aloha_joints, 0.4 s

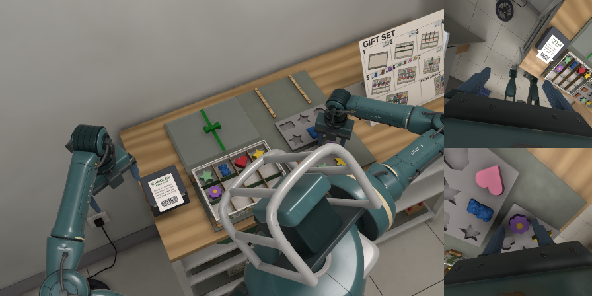R joints 87 102 -100 116 -95 78 79, 294 -483 906, 0 0 -100, -90 -43 0, 56. L joints 116 32 -89 83 -69 107 -126, 477 158 1189, 0 0 -100, 0 -100 0, 110. Torso joints 404. Base. Camera -156 323 2147, 46 -36 -81, -69 -72 -7
[2.031, 0.562, -1.555, 1.443, -1.206, 1.871, -2.199, 1.00, 1.512, 1.777, -1.741, 2.024, -1.665, 1.363, 1.383, 0.51, 0.404, 0.000, 0.000, 0.000]

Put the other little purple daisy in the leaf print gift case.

[2.031, 0.561, -1.555, 1.442, -1.206, 1.871, -2.200, 1.00, 1.496, 1.773, -1.756, 2.020, -1.675, 1.334, 1.395, 0.33, 0.404, 0.000, 0.000, 0.000]
